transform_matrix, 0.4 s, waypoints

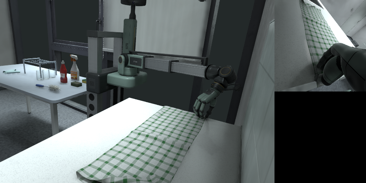R 775 -458 925, -2 -2 -100, -62 -79 3, 18, tips 15 30 124, 21 62 125, 4 64 125, -12 65 122. Camera 869 -1353 1292, -45 84 -30, 87 49 7
matrix: 0.788 -0.615 -0.017 0.775 -0.616 -0.788 -0.020 -0.458 -0.001 0.026 -1.000 0.925; gripper: 0.018; thumb: 0.015 0.030 0.124; index: 0.021 0.062 0.125; middle: 0.004 0.064 0.125; ring: -0.012 0.065 0.122

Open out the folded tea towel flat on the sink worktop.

matrix: 0.788 -0.615 -0.018 0.770 -0.616 -0.788 -0.019 -0.463 -0.002 0.026 -1.000 0.922; gripper: 0.034; thumb: 0.016 0.023 0.125; index: 0.021 0.072 0.126; middle: 0.004 0.071 0.126; ring: -0.012 0.069 0.122
